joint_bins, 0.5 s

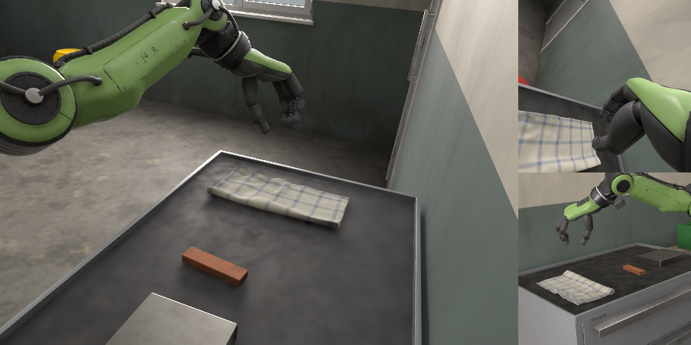R joints 36 37 73 -73 15, 607 -551 157, -4 -36 -93, 84 -52 16, 33, tips 15 23 125, 21 71 125, 4 71 125, -12 71 122. Torso joints 864. Camera -32 -738 391, 85 28 -46, 35 -93 8

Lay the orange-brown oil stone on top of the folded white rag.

16 184 201 206 218 109 128 125 128 128 131 128 128 132 128 128 132 128 128
